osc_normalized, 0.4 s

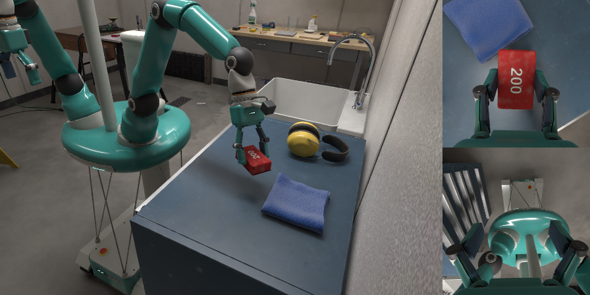R 365 66 228, 0 0 -100, 0 -100 0, 96. L 207 680 94, 26 34 -91, 81 -59 1, 54. Camera 776 876 491, -76 -38 -53, -46 89 2

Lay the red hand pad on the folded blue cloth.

[0.000, 0.000, 0.000, 0.000, 0.000, 0.000, -1.00, 0.012, 0.362, -0.030, 0.002, 0.011, 0.441, 0.12]
